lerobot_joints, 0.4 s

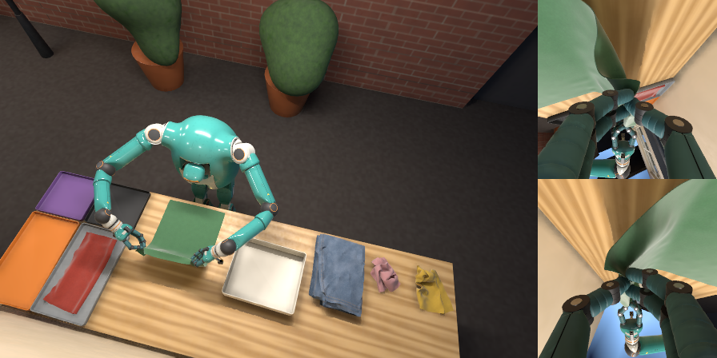R joints 58 55 -38 87 -79 61 20, 567 -143 989, 27 71 -66, -93 0 -37, 0, tips 0 -6 145, 12 6 145, -12 4 146. L joints 55 52 -33 87 -84 64 21, 569 138 988, 27 -70 -66, 93 0 38, 0, tips 0 6 145, 12 -1 145, -12 -4 147. Torso joints 486. Base. Camera 848 501 2483, -48 -6 -87, -23 97 5
{"right_j1.pos": 57.5, "right_j2.pos": 55.2, "right_j3.pos": -38.0, "right_j4.pos": 86.8, "right_j5.pos": -79.0, "right_j6.pos": 60.8, "right_j7.pos": 20.3, "right_grip.pos": 0, "right_thumb_x.pos": 0.0, "right_thumb_y.pos": -5.6, "right_thumb_z.pos": 144.8, "right_index_x.pos": 11.5, "right_index_y.pos": 6.1, "right_index_z.pos": 145.4, "right_middle_x.pos": -11.5, "right_middle_y.pos": 4.0, "right_middle_z.pos": 146.0, "left_j1.pos": 55.4, "left_j2.pos": 51.7, "left_j3.pos": -32.8, "left_j4.pos": 86.6, "left_j5.pos": -83.9, "left_j6.pos": 64.5, "left_j7.pos": 21.5, "left_grip.pos": 0, "left_thumb_x.pos": 0.0, "left_thumb_y.pos": 5.6, "left_thumb_z.pos": 144.7, "left_index_x.pos": 11.5, "left_index_y.pos": -0.6, "left_index_z.pos": 145.1, "left_middle_x.pos": -11.5, "left_middle_y.pos": -3.5, "left_middle_z.pos": 147.2, "t1.pos": 486.0, "forward.pos": 0.0, "left.pos": 0.0, "turn_left.pos": 0.0}

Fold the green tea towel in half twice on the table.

{"right_j1.pos": 56.3, "right_j2.pos": 56.0, "right_j3.pos": -37.2, "right_j4.pos": 87.6, "right_j5.pos": -79.1, "right_j6.pos": 59.7, "right_j7.pos": 18.8, "right_grip.pos": 0, "right_thumb_x.pos": 0.0, "right_thumb_y.pos": 18.8, "right_thumb_z.pos": 129.1, "right_index_x.pos": 11.5, "right_index_y.pos": -12.5, "right_index_z.pos": 136.2, "right_middle_x.pos": -11.5, "right_middle_y.pos": -15.5, "right_middle_z.pos": 135.3, "left_j1.pos": 54.4, "left_j2.pos": 52.5, "left_j3.pos": -32.1, "left_j4.pos": 87.6, "left_j5.pos": -84.1, "left_j6.pos": 63.5, "left_j7.pos": 20.3, "left_grip.pos": 0, "left_thumb_x.pos": 0.0, "left_thumb_y.pos": -18.9, "left_thumb_z.pos": 129.7, "left_index_x.pos": 11.5, "left_index_y.pos": 16.2, "left_index_z.pos": 135.3, "left_middle_x.pos": -11.5, "left_middle_y.pos": 18.1, "left_middle_z.pos": 135.1, "t1.pos": 486.1, "forward.pos": 0.2, "left.pos": 0.0, "turn_left.pos": 0.0}
